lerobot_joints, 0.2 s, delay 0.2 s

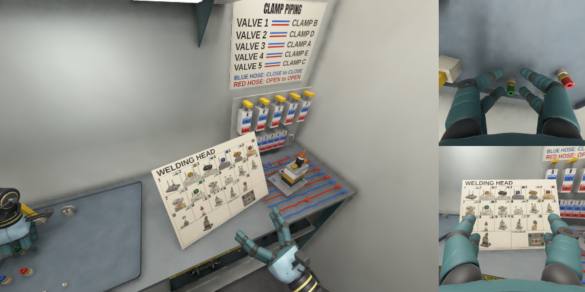R joints -38 37 -21 135 8 9 94, 357 -64 1011, 76 64 7, 64 -77 0, 112, tips 19 -66 131, 19 66 131, -19 66 131, -19 -66 131. L joints 83 103 -112 80 -98 68 -150, 226 689 883, -19 18 -97, -67 -74 -1, 26, tips 19 21 131, 19 -21 131, -19 -21 131, -19 21 131. Torso joints 754. Base. Camera 136 16 1467, 77 12 -62, 16 -99 0
{"right_j1.pos": -38.2, "right_j2.pos": 36.9, "right_j3.pos": -21.5, "right_j4.pos": 135.1, "right_j5.pos": 8.3, "right_j6.pos": 8.7, "right_j7.pos": 94.1, "right_grip.pos": 100, "right_thumb_x.pos": 18.6, "right_thumb_y.pos": -65.9, "right_thumb_z.pos": 131.1, "right_index_x.pos": 18.6, "right_index_y.pos": 65.8, "right_index_z.pos": 131.2, "right_middle_x.pos": -18.6, "right_middle_y.pos": 65.8, "right_middle_z.pos": 131.2, "right_ring_x.pos": -18.6, "right_ring_y.pos": -65.8, "right_ring_z.pos": 131.2, "left_j1.pos": 82.8, "left_j2.pos": 102.7, "left_j3.pos": -111.8, "left_j4.pos": 79.9, "left_j5.pos": -97.9, "left_j6.pos": 68.4, "left_j7.pos": -150.4, "left_grip.pos": 23, "left_thumb_x.pos": 18.8, "left_thumb_y.pos": 21.2, "left_thumb_z.pos": 131.0, "left_index_x.pos": 18.6, "left_index_y.pos": -20.9, "left_index_z.pos": 131.1, "left_middle_x.pos": -18.6, "left_middle_y.pos": -20.5, "left_middle_z.pos": 131.2, "left_ring_x.pos": -18.6, "left_ring_y.pos": 20.7, "left_ring_z.pos": 130.9, "t1.pos": 754.5, "forward.pos": 0.0, "left.pos": 0.0, "turn_left.pos": 0.0}

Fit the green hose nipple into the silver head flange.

{"right_j1.pos": -38.2, "right_j2.pos": 36.9, "right_j3.pos": -21.5, "right_j4.pos": 135.1, "right_j5.pos": 8.3, "right_j6.pos": 8.7, "right_j7.pos": 94.1, "right_grip.pos": 100, "right_thumb_x.pos": 18.6, "right_thumb_y.pos": -65.8, "right_thumb_z.pos": 131.2, "right_index_x.pos": 18.6, "right_index_y.pos": 65.7, "right_index_z.pos": 131.2, "right_middle_x.pos": -18.6, "right_middle_y.pos": 65.7, "right_middle_z.pos": 131.2, "right_ring_x.pos": -18.6, "right_ring_y.pos": -65.7, "right_ring_z.pos": 131.2, "left_j1.pos": 82.8, "left_j2.pos": 102.5, "left_j3.pos": -111.8, "left_j4.pos": 79.6, "left_j5.pos": -97.8, "left_j6.pos": 68.4, "left_j7.pos": -150.5, "left_grip.pos": 17, "left_thumb_x.pos": 18.8, "left_thumb_y.pos": 17.8, "left_thumb_z.pos": 130.3, "left_index_x.pos": 18.6, "left_index_y.pos": -14.5, "left_index_z.pos": 129.4, "left_middle_x.pos": -18.6, "left_middle_y.pos": -14.1, "left_middle_z.pos": 129.5, "left_ring_x.pos": -18.6, "left_ring_y.pos": 14.9, "left_ring_z.pos": 129.2, "t1.pos": 754.5, "forward.pos": 0.1, "left.pos": -0.1, "turn_left.pos": 0.0}
